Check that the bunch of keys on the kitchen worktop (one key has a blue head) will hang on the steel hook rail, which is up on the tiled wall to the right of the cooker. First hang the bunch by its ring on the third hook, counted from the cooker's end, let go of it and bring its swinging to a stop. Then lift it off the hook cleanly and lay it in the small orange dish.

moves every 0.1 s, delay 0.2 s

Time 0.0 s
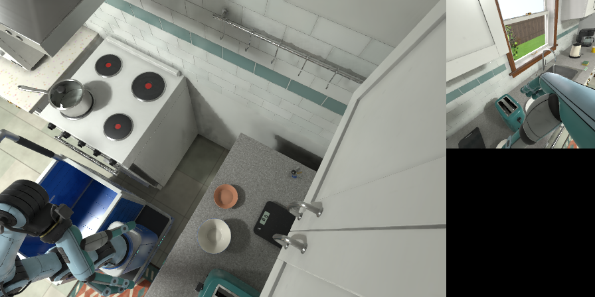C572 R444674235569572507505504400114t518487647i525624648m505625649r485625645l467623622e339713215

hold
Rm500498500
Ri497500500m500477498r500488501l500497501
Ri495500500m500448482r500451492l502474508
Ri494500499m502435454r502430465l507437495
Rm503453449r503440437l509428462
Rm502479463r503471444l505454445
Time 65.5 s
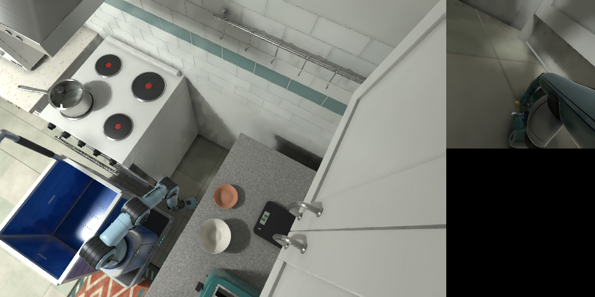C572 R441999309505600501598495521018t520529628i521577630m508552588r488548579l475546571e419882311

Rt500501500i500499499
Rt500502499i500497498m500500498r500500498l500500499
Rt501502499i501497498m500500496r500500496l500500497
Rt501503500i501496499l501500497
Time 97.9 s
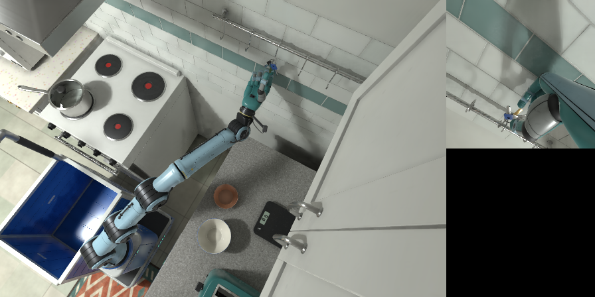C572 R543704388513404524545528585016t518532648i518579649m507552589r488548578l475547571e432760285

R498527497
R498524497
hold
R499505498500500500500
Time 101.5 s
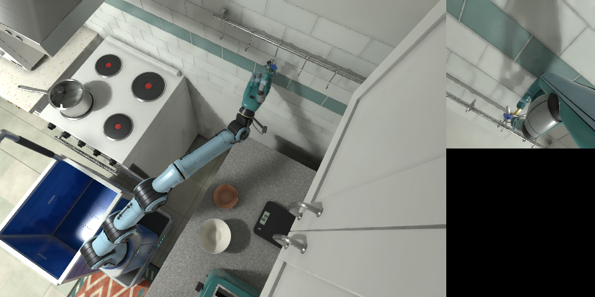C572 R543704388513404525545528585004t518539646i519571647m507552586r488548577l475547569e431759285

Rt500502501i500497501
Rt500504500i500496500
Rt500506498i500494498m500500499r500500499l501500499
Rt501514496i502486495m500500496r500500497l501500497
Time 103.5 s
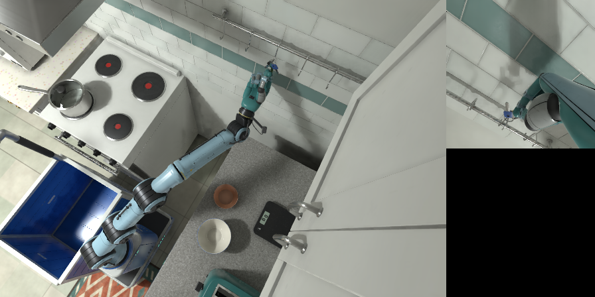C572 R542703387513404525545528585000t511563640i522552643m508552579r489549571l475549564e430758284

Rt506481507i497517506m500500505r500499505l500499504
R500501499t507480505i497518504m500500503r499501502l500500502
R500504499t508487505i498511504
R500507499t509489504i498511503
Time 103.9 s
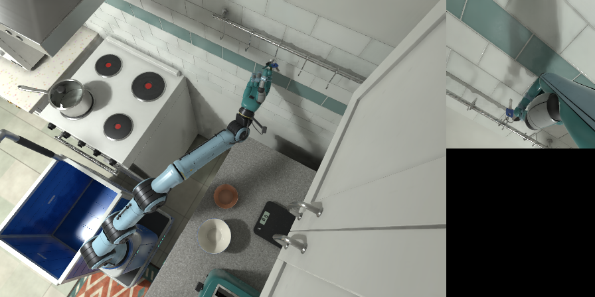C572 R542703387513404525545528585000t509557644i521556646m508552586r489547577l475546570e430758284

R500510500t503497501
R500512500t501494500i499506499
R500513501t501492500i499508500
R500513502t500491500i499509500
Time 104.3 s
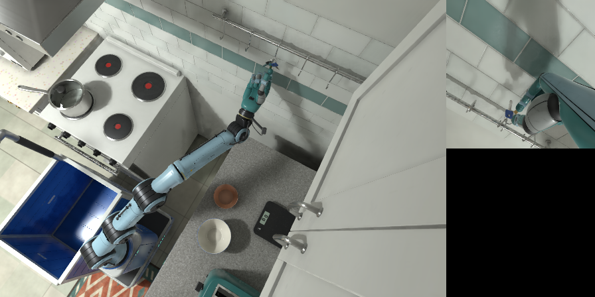C572 R543706387513404525545528585001t517542648i519569650m508552588r488548579l475546571e430758284

R500512502
R501508502t500497500
R500504501
R500501500
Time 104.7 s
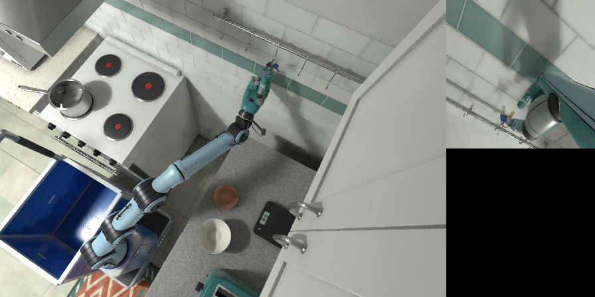C572 R543710387513404525545528585014t517533648i518578649m508552589r488548579l475546571e430758284

hold
hold
hold
hold
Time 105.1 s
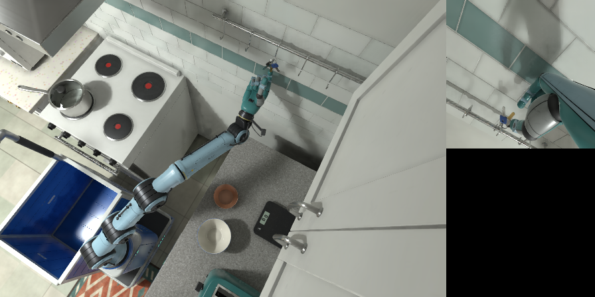C572 R543711388513404525545528585015t518532648i518579649m508552589r488548579l475546571e431759284

hold
R501497501500493500500
R502493502500485500500
R504489503500479500500
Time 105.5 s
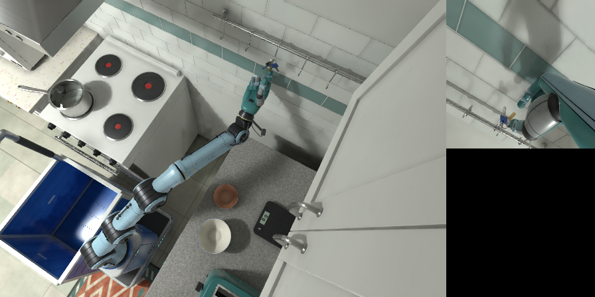C572 R543711388513404525545528585015t518532648i518579649m508552589r488548579l475546571e431759284

R505485503500479500500
R503482502500485500500
R501481501
R500485499499497499500
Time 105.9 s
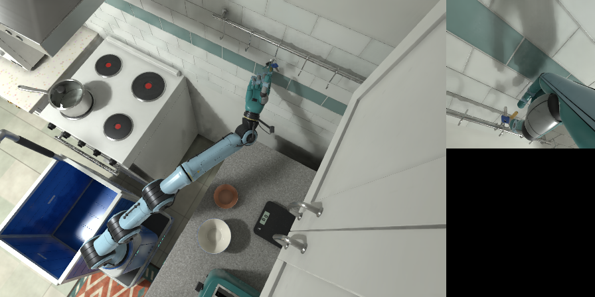C572 R544707389508404526526528593015t518532648i518579649m508552589r488548579l475546571e437766285

hold
R500498500
R500500501500500500500
R499500500
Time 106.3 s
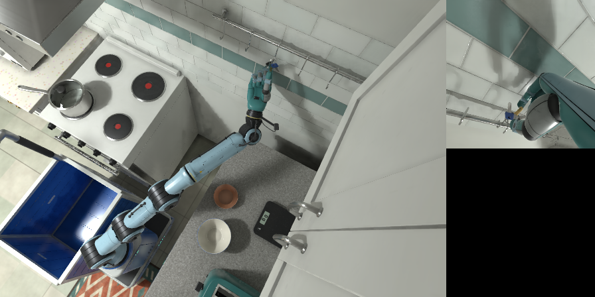C572 R544702389506404527522528594015t518532648i518579649m508552589r488548579l475546571e441772286

hold
hold
hold
R501500500t500503500i500498500
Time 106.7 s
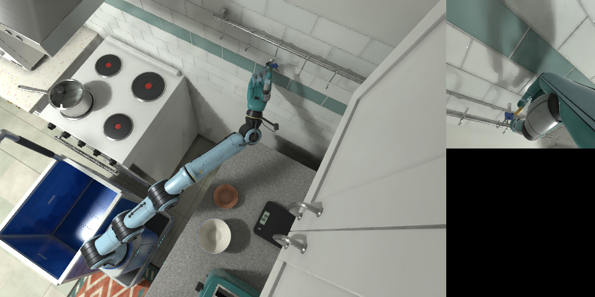C572 R544703389506404527522528594015t518532648i518579649m508552589r488548579l475546571e441772286

R501500499t501508498i501493498m499500499r500500499l500500499
R501500498t500503500i500498500m499500500r501500500l501500500
R500500496t500504500i500496500
R499499496r500500501
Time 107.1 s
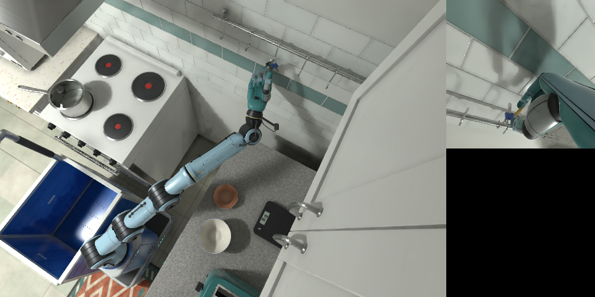C572 R544703389507404527522528594008t518537647i518575649m507552588r488548578l474546571e441773286

R498499496t500504500i500495500
Rt500504499i500496499r499500499
R499499498t501512497i502489497m500500497r500500497l500500498
Rt500499500i500499500m500501500r500499500l499500500
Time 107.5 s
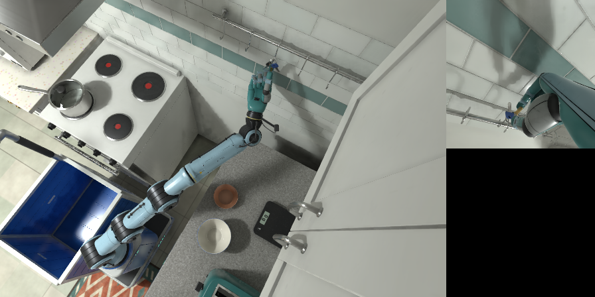C572 R544703388507404527522528594004t518540648i518572649m507552588r488548579l475546571e441771285

Rt500504499i500495499m500500499r500500499l500500499
Rt501509497i502491497m500500497r500501497l500501497
Rt502520493i504480492r500500496l501501497
Rt502518493m500500496r500500496l501501497
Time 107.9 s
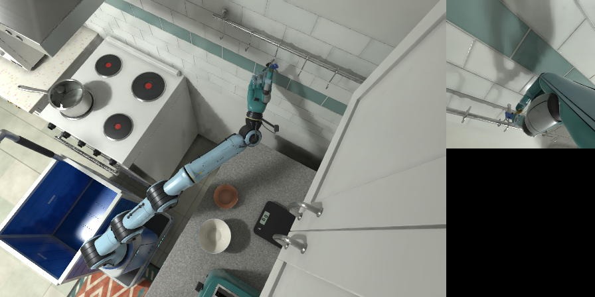C572 R544703387506404527522528594000t518544647i519566648m507552587r488548577l474546570e441770285

Ri502484493m500500496r500500497l501501497
Rt502517494i501484493r500500497
Rm500500496r500501497l500501497
Ri503483493m500500496r500501497l500500497
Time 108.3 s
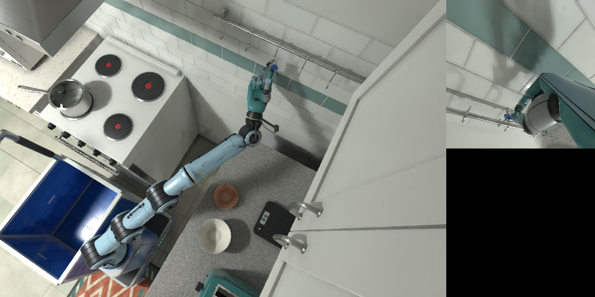C572 R544703387506404527522528594000t518549646i521563647m507552582r488548573l475548566e441770285

Rt503518493r500501497l500501497
Ri503482492m500500497r500501497
Rm500501497l500501498
hold
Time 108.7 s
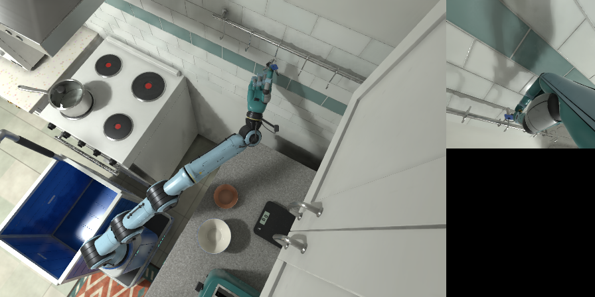C572 R544703387506404527522528594000t518549646i520563648m507552578r488549569l474549562e441770285

Rr499502499
hold
R499499499499500501500
R495497496495501504500
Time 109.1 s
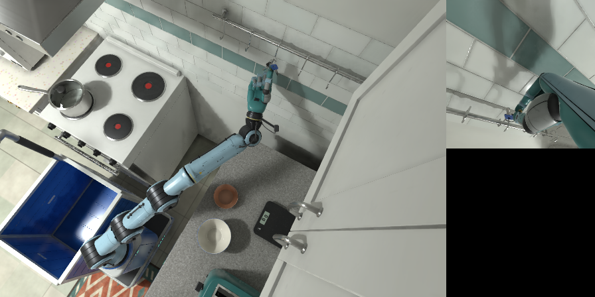C572 R544703387506404527522528594000t518549646i520563648m507553575r488550567l474549561e441770285

R491494491490503508500
R489492487485504510500
R489491485481504510500
R491491485480504509500
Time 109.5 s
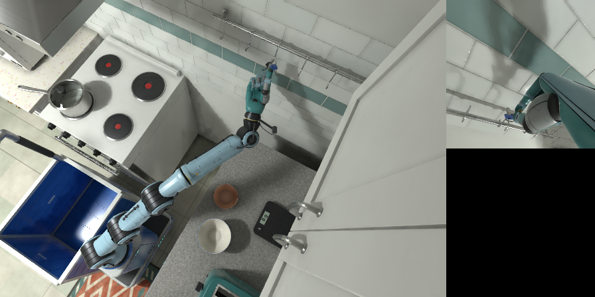C572 R543702386512406533522535591000t518549646i520563648m507553575r488551567l474550561e437763282

R491489484479503508500
R492487484479503508500
R492487485479504509500
R492485487479504509500
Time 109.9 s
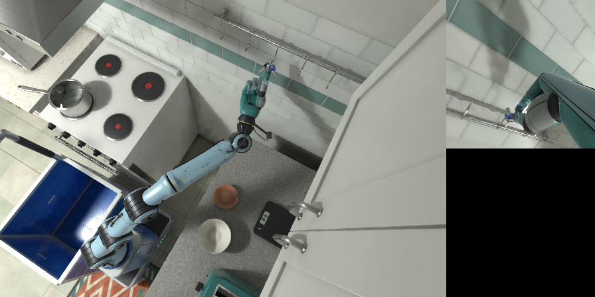C572 R540700382522417552521556580000t518549646i520563648m507553575r488551567l474550561e427747273

R492482488479504509500
R494481489480504509500
R495482491482504509500
R496482494485504508500
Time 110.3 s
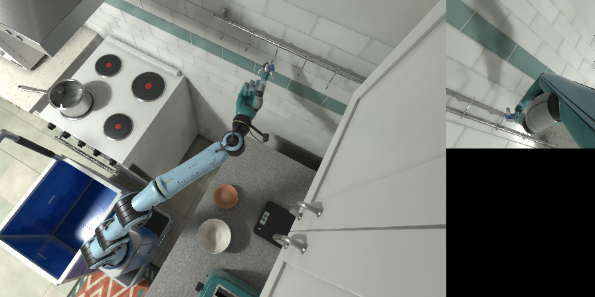C572 R538696379531434569517575564000t518549646i520563648m507553575r488551567l474550561e421741268

R497484495488504506500
R497486495493505504500
R496489494497505502500
R492491489499504501500
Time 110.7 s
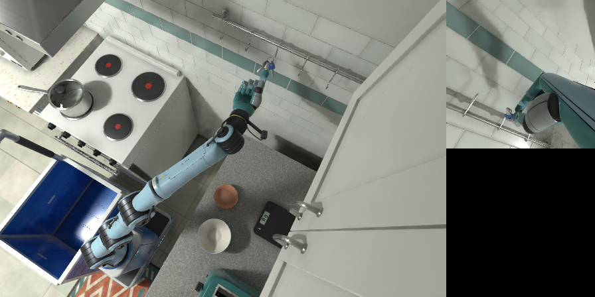C572 R537691377539449577514586550000t518549646i520563648m507553575r488551567l474550561e424743269

R487493482499504500500
R481494472498503501500t504518493
R478495467497503502500
R483498473
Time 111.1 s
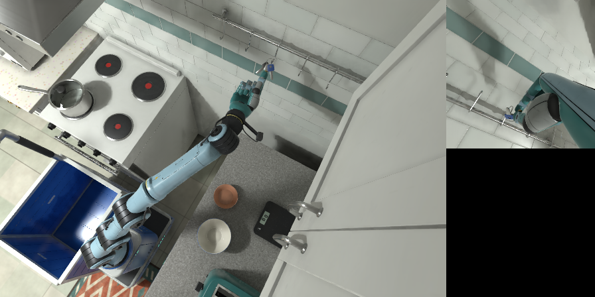C572 R535688373543451576515587547000t518549646i520563648m507553575r488551567l474550561e420740267

R490500485498502502500
hold
hold
hold
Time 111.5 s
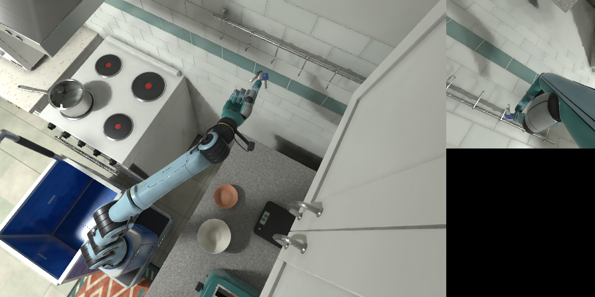C572 R530687365546454576515588545000t518549646i520563648m507553575r488551567l474550561e409730259

hold
R500499500
R499500498
R491507485504503502500
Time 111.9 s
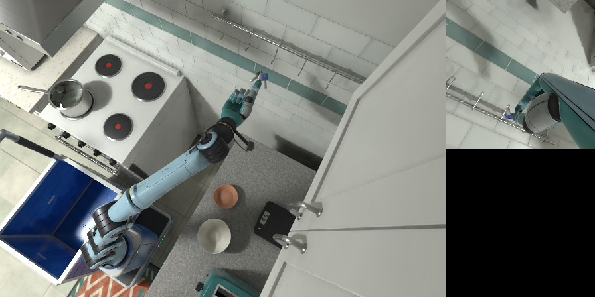C572 R529687365546454576514588544000t518549646i520563648m507553575r488551567l474550561e409730259

R482515471508508504500
R474523459511513505500
R472530455512517505500
R474537455511520505500
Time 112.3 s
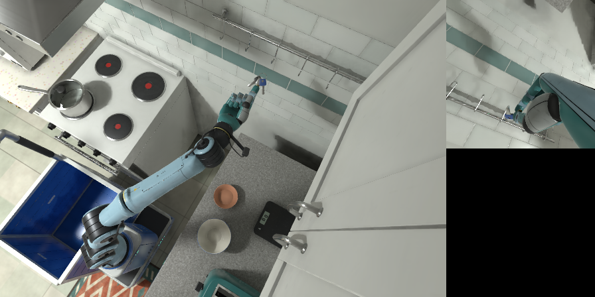C572 R527690359551451571515586549000t518549646i520563648m507553575r488551567l474550561e403726255

R476539455509523506500
R478541456506524507500
R479541458503524508500
R483534467501519507500
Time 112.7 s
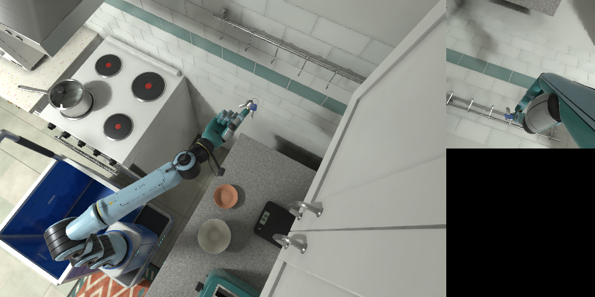C572 R519701344567447551522581555000t518549646i520563648m507553575r488551567l474550561e381716244

R489525477500514505500
R493517486500509503500
R496514489500507503500
R495513490499506503500
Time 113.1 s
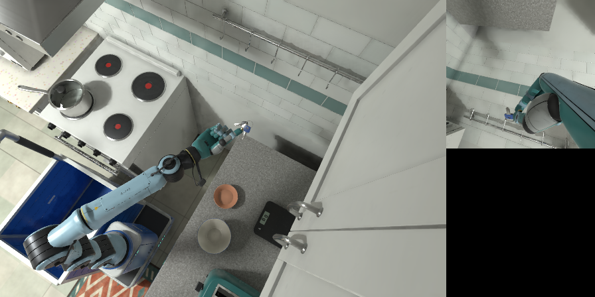C572 R515711332580451536527581551000t518549646i520563648m507553575r488551567l474550561e370714238

R495512490499507504500
R495512491499507504500
R494516488498508506500
R492526480497512508500t505518492
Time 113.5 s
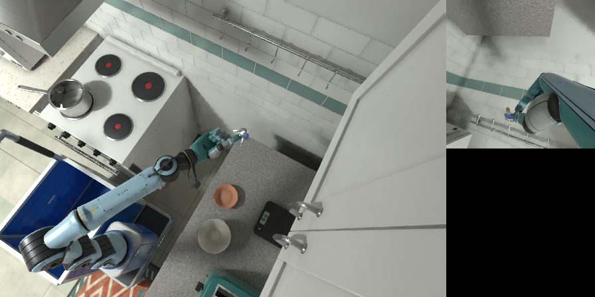C572 R513716328583453530529582549000t518549646i520563648m507553575r488551567l474550561e367713236

R489535473495516511500
R487540470494518514500
R488542470493518516500
R489541471492517518500
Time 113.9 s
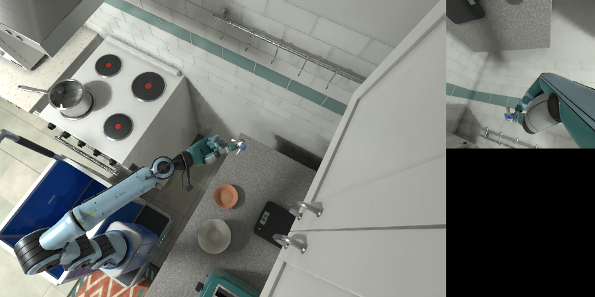C572 R511725321591462520527587542000t519549646i520563648m507553575r488551567l474550561e364712235

R490541473492516519500
R491539476492515520500
R492538477492514521500
R493537479492512522500
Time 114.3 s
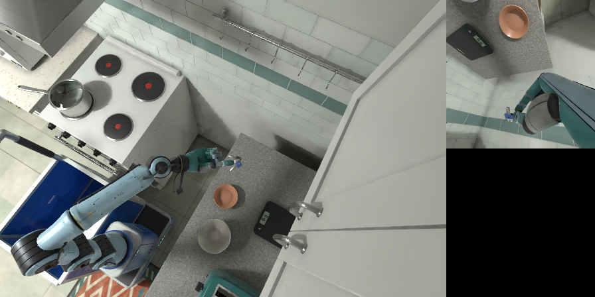C572 R508739311598482505516594529000t519549646i520563648m507553575r488551567l474550561e363712234

R494536480493511523500
R495535481494510523500
R497534482495509524500
R498532484495507524500
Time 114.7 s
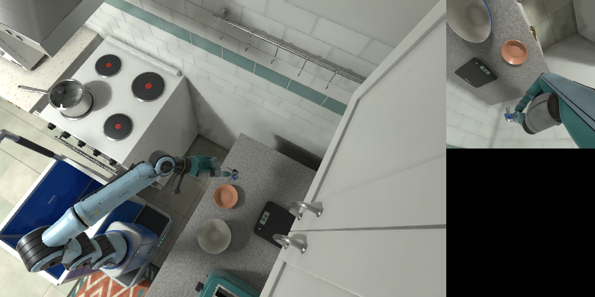C572 R505753303600506492496598519000t519549646i520563648m507553575r488551567l474550561e366713237

R499532485496506524500
R499531486497505525500
R500530487498504525500
R501529488500503525500
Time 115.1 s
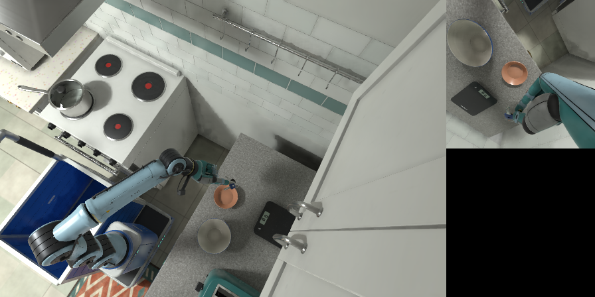C572 R504765297594531484471595515000t519549646i520563648m507553575r488551567l474550561e372714241

R502529489501502525500
R502528490502501525500
R503527491503500525500
R504526492504499525500
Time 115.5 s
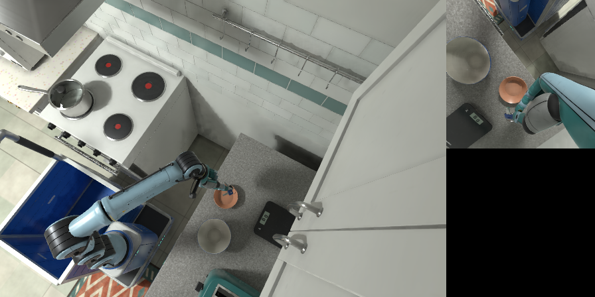C572 R503776294581556482446583515000t519549646i520563648m507553575r488551567l474550561e381716245

R504526493505499524500
R504527494505498522500
R504524496504498518500
R503516497503499511500
